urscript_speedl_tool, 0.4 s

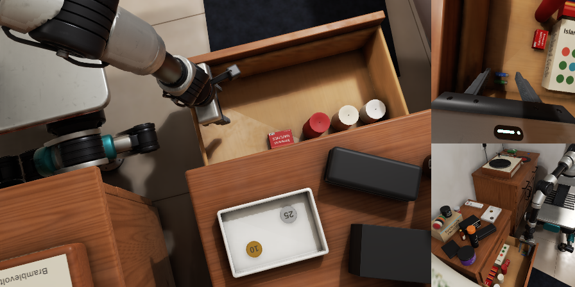R 15 1199 288, 26 96 6, 25 -1 -97, 71. Camera 1376, 0 99 16, 100 0 0

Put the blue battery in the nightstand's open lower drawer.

speedl(in_tool([0.060, 0.020, -0.192, -0.16, 0.09, 0.21]), a=5)
rq_move(76)
